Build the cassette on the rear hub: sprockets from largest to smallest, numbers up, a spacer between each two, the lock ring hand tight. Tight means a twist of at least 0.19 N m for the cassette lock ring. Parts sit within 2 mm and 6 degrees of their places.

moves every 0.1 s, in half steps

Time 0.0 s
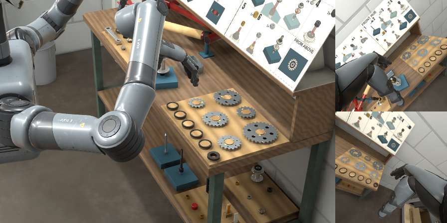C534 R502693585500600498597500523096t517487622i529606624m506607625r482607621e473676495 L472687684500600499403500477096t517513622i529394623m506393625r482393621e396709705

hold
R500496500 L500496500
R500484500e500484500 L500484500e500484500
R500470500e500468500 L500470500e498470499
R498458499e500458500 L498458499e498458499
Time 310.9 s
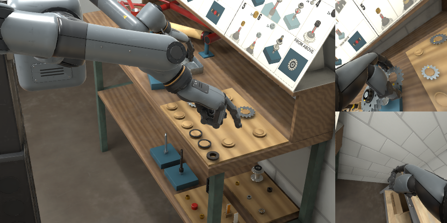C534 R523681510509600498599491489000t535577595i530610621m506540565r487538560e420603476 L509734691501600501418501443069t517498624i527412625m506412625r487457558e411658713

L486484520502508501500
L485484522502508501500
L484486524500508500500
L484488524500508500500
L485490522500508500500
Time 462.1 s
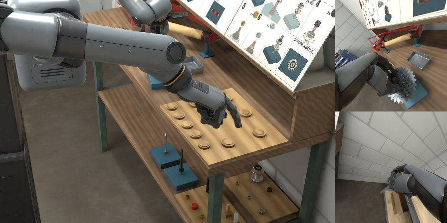C534 R523681510509600498599491489000t535577595i530610621m506540565r487538560e420603477 L495730713501600500509500400035t517482623i526429625m506431625r487460567e422637715

Lm500505500
Lt500496500i500502500m500501500r500500499
Lt501493500i500504500m500502499r500500497
Lt501495500m500501499
L501500498500504500500m500502498r500500497
L501502498500508500500t500496499i500503499m500503499r500500497
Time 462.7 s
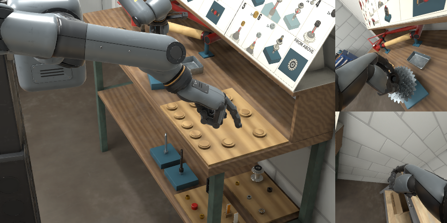C534 R523681510509600498599491489000t535577595i530610621m506540565r487538560e420603477 L494729712501600500507500400033t517480624i526429625m506431625r487460564e422637715

L501502498500516500500r500500497
L501502498500526500500
L501500498500538500500t500495499i500504499r500499498
L501500498500546500500t500494499r500499498
L501502498500552500500i500505499m500504499r500499498
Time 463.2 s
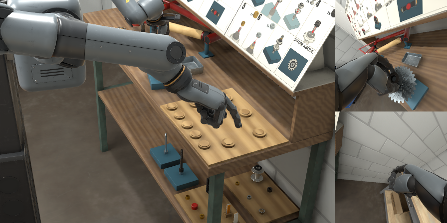C534 R523681510509600498599491489000t535577595i530610621m506540565r487538560e420603477 L494730712501600500479500402033t517479623i526429624m506431625r487459560e417634715

L501500498500554500500t500496500i500504500m500503499r500499498
L499500497498554499500t500495500m500504499r500499498
L501502498498554499500i500505499
L501502498500552500500t500495499r500499499
L499502497500552500500
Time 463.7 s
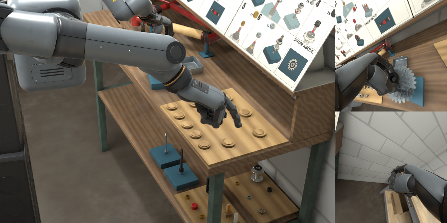C534 R523681510509600498599491489000t535577595i530610621m506540565r487538560e420603477 L494730712501600500434500425032t517479624i526430625m506431625r486458557e409627713

L499502497498552499500
L500502500498554499500
L500502500498554499500
L500502500498552499500
L500502500498552499500
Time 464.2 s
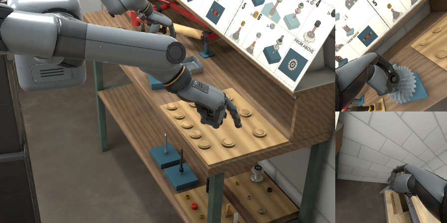C534 R523681510509600498599491489000t535577595i530610621m506540565r487538560e420603477 L494730712500600499406500466033t516479623i526430624m506431625r486457557e405624712

L500502500500552500500
L500502500500552500500
L500502500497552501500
L500502500497554501500
L500500500500554500500
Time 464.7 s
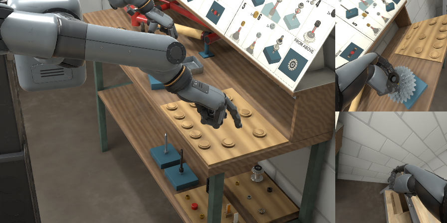C534 R523681510509600498599491489000t535577595i530610621m506540565r487538560e419603477 L494730712500600499401500517032t516479623i526430624m506431625r486457557e405625712

L500500500500552500500
L500500500500552500500
L500500500500552500500
L500500500499552502500
L500500500499552502500t500497500i500502500m500502500
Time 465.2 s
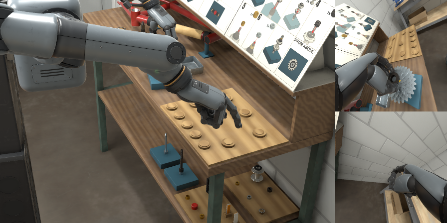C534 R523681510509600498599491489000t535577595i530610621m506540565r487538560e419603477 L494730713499600500422500562032t517479623i526430624m506431625r486457557e410630714

L500500500498554499500r500501501e523536507
L500500500498554499500m500502499
L497500501499552502500t500495499
L499500502501552503500t500495499i500503499m500503499
L500500500500552500500t500496499m500503499r500500501
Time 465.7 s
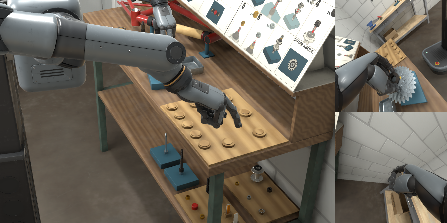C534 R523681510509600498599491489000t535577595i530610621m506540565r487538560e419604477 L494729713499600500462500592032t517479623i526429625m506431625r487458558e418639715

L498500499500552500500
L498502499500554500500
L500502500502554501500i500502500
L500502500502552501500
L500502500499552502500t500495500i500503500
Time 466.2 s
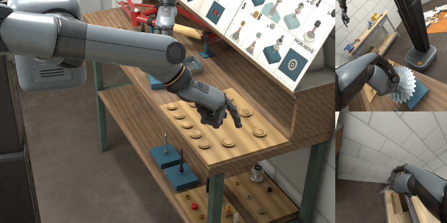C534 R523681510509600498599491489000t535577595i530610621m506540565r487538560e419604477 L494729713499600500511500599032t517479623i526430624m506431624r487458559e428644714

L499502502499552502500r500500499
L500502500502548501500t500494499
L498502499502538501500r500499498
L498502499500528500500
L498502499500520500500t500496499
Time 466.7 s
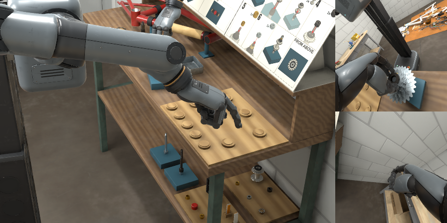C534 R523681510509600498599491489000t535577595i530610621m506540565r487538560e419604477 L494729713499600501549500587032t517479623i526431625m506432624r486457557e435647713

L498502499500512500500
Lm500502500r500501501
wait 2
Lt500496500i500501500m500501500r500500501
L500500500t500499500i500501500r500499500
Lt500501500i500499500m500499500r500500499
Lt500501500i500498500m500498500r500500499
Lt500502500i500497500m500497500
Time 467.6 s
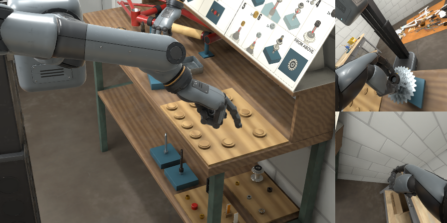C534 R523681510509600498599491489000t535577595i530610621m506540565r487538560e419604477 L494729713499600501554500584035t517481623i526430625m506431625r487458557e436647712

Lt500503500i500497500m500497500
Lt500505500i500496500m500496500
Lt500503500i500495500m500494500r500501502
Lt500499500r500501505
Lt500498500r500501505
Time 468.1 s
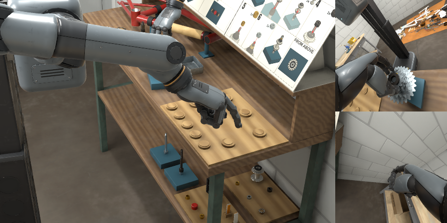C534 R523681510509600498599491489000t535577595i530610621m506540565r487538560e419604477 L494729713499600501554500584045t517485623i526424625m506424625r487459559e436647712

L500500500500498500500t500501500i500497500m500497500r500501506
L500498500500494500500t500504500i500495500m500495500r500501505
L500496500500486500500
L500496500500476500500m500497500
L500496500500464500500
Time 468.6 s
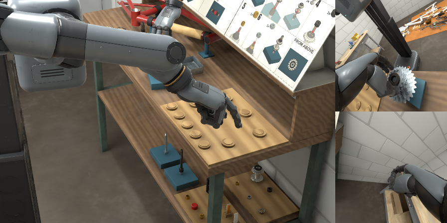C534 R523681510509600498599491489000t535577595i530610621m506540565r487538560e419604477 L494729713499600501544500590053t517488623i527419625m506419625r487460566e434646713

L500498500500448500500
L500500500500438500500
L499500502500434500500
L502500501500432500500
L502500501499430497500
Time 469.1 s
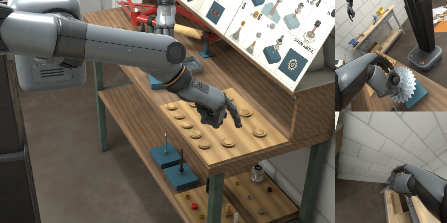C534 R523681510509600498599491489000t535577595i530610621m506540565r487538560e419604477 L494729713498600501496499600053t517488623i527419625m506418625r487460566e423643715

L500500500499430497500
L500500500500430500500
L500500500500432500500
L500500500501432498500
L500500500501432498500
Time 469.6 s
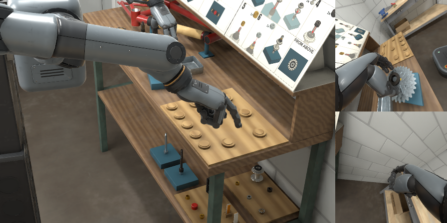C534 R523681510509600498599491489000t535577595i530610621m506540565r487538560e419604477 L494729713498600499431499572053t517488623i527419625m506418625r487460566e411634714

L500502500501432498500
L500502500501430498500
L498500499501430498500
L499500497500436500500
L499500497500456500500
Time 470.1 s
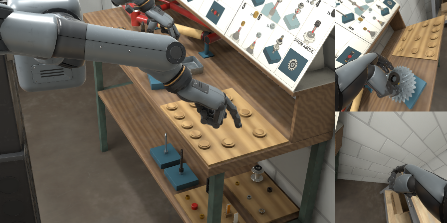C534 R523681510509600498599491489000t535577595i530610621m506540565r487538560e419604477 L494729712499600499401499516053t517488623i527419625m506418625r487460566e405625712

L503498499501474498500
L500502500500482500500
L500500500500484500500
L502498501501484498500e504490500
L502498501500484500500
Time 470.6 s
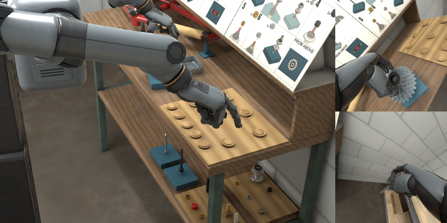C534 R523681510509600498599491489000t535577595i530610621m506540565r487538560e420603477 L494729713500600499400500496053t517488623i527419625m506418625r487460566e404623712

L501500498500484500500
L498504499501478503500
L500500500501460503500
L496500498499440502500
L498498499500432500500
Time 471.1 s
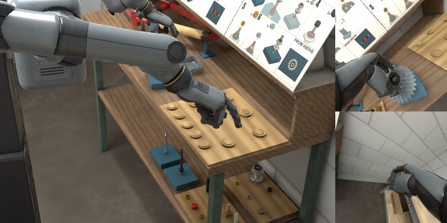C534 R523681510509600498599491489000t535577595i530610621m506540565r487538560e420602476 L494729712500600498405499470053t517488623i527419625m506418625r487460566e405623712

L500498500503432499500
L501500498502432501500e531512506
L501500498500432500500
L503496499502426501500
L500498500502428501500
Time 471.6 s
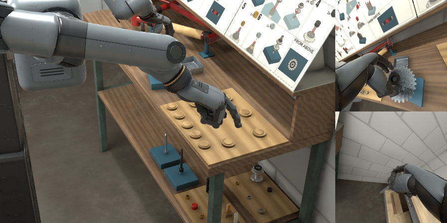C534 R523681510509600498599491489000t535577595i530610621m506540565r487538560e420603477 L494729712502600498442500418053t517488623i527419625m506418625r487460566e412626713

L500500500502430501500
L502500501502434501500t500498500m500501500e554516503
L503500499500446500500t500494500i500502500m500502500
L503500499500460500500t500497500i500503500m500503500
L500502500502470501500t500498500i500501500m500501500
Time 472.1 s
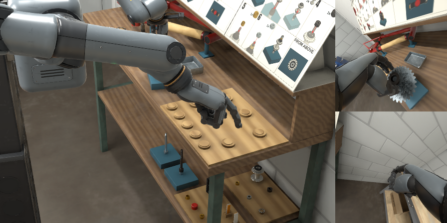C534 R523681510509600498599491489000t535577595i530610621m506540565r487538560e419604477 L494729712502600500499500400048t517484623i527420625m506420625r487460566e423630714

L502504501500480500500t501495500i500503500m500503500r500500499
L500504500500490500500t500499500i500501500m500501500r500500501
L500500500t500496500i500503500m500503500r500500499
Lt500502500i500501500m500501500r500500501
Lt500498500i500503500m500503500
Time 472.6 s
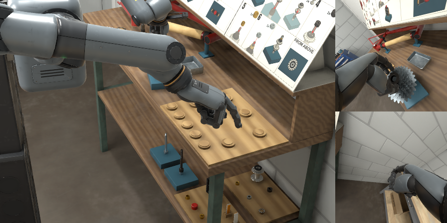C534 R523681510509600498599491489000t535577595i530610621m506540565r487538560e419604477 L494729712502600500509500400042t517482623i526423625m506423625r487460566e426631714

Lt500496500i500505500m500505500
Lt500496500i500505500m500505500
Lt500496500i499505500m500505500
Lt500502500i499505500m500505500
Li500501500m500505500
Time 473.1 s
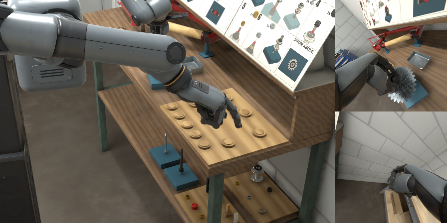C534 R523681510509600498599491489000t535577595i530610621m506540565r487538560e419604477 L495729712502600500509500400034t517480624i526429625m506430625r487460567e426631714

L500502500500502500500m500505500
L500502500500506500500t500496499i500503499m500501499
L498502499500512500500t501491499i500505499m500502498r500500497
L499502497500522500500t501490499i500506499m500503498
L501502498500532500500t500494499i500504499m500503499r500500497
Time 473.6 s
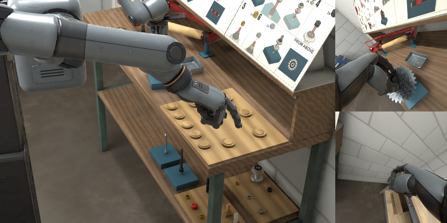C534 R523681510509600498599491489000t535577595i530610621m506540565r487538560e419604477 L494729712501600500496501400032t517478623i526429625m506432624r487460564e424631714

L501502498500542500500i500505499r500500497
L501502498498550499500t500494499r500500497
L501502498497554501500t500492499m500504499r500500497
L499502497500554500500i500506499r500500497
L499502497500554500500
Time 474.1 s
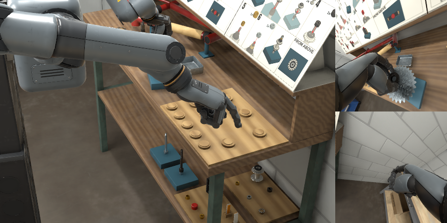C534 R523681510509600498599491489000t535577595i530610621m506540565r487538560e419604477 L494729712501600500451500413031t517478623i526430625m506431624r487460560e414628714

L499502497500554500500r500499497
L498504499498554499500t500496499i500504499m500503499r500499499
L498504499498554499500
L499504497498554499500
L501504498500554500500
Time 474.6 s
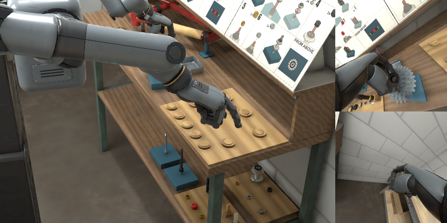C534 R523681510509600498599491489000t535577595i530610621m506540565r487538560e419604477 L494730712501600499415501448032t517479623i526430624m506431624r487459558e406624712

L501504498499554502500
L500504500497554501500
L500502500498552499500t500494500m500502500r500500501
L500502500498550499500
L500504500499538502500
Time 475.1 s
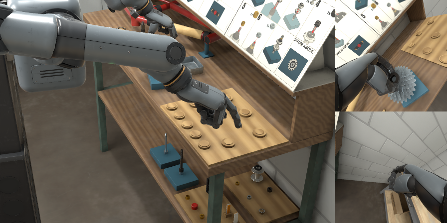C534 R523681510509600498599491489000t535577595i530610621m506540565r487538560e419604477 L494730712500600499400500493032t517479624i526430624m506431624r487459559e405623711

L500504500499526502500
L500502500497522501500
L500502500498522499500t500492498i500505499m500504499r500499499
L502504501500522500500
L502504501500532500500e504516506
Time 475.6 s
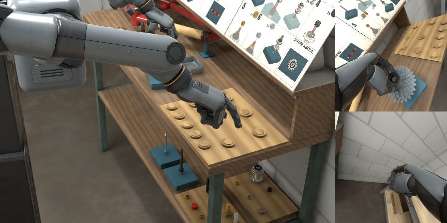C534 R523681510509600498599491489000t535577595i530610621m506540565r487538560e419604477 L494730712500600499401500515031t516479623i526430624m506432624r487458558e406624712

L502502501500544500500
L500504500500554500500t500494499i500503500m500501500r500500499
L500504500497556501500
L500502500497554501500m500502500r500500501
L502502501500554500500
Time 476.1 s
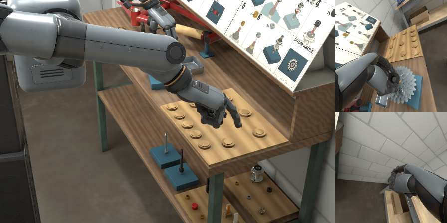C534 R523681510509600498599491489000t535577595i530610621m506540565r487538560e419604477 L494730713499600499417500556032t516479623i526430625m506431624r487458558e409630713

L500502500500554500500
L500502500500552500500
L500502500499552502500
L500502500499554502500
L500502500500554500500
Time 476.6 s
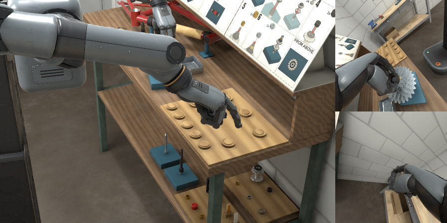C534 R523681510509600498599491489000t535577595i530610621m506540565r487538560e419604477 L494729713499600499459500591031t516479623i526430625m506432624r487458559e417637715

L500502500500554500500
L500502500501554503500
L500502500501554503500
L500502500500554500500
L500502500500554500500
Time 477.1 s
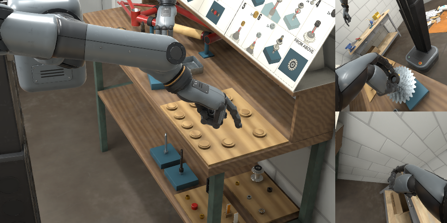C534 R523681510509600498599491489000t535577595i530610621m506540565r487538560e419604477 L494729713499600500504500600031t516479623i526431625m506432624r487458559e427643714

L500502500502554501500
L500502500502552501500
L500502500499544502500
L500502500499536502500
L500502500502526501500t502494499r500501501
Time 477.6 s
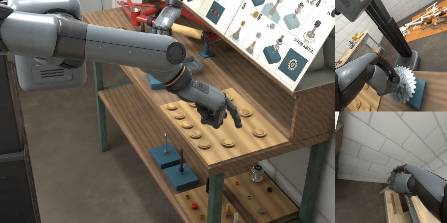C534 R523681510509600498599491489000t535577595i530610621m506540565r487538560e419604477 L494729713499600500548500588031t516479623i526431625m506432624r487458559e435645713

L500502500502518501500
L500502500500510500500
hold
hold
Lt500497500i500501500m500501500
Lt500499500i500501500m500501500
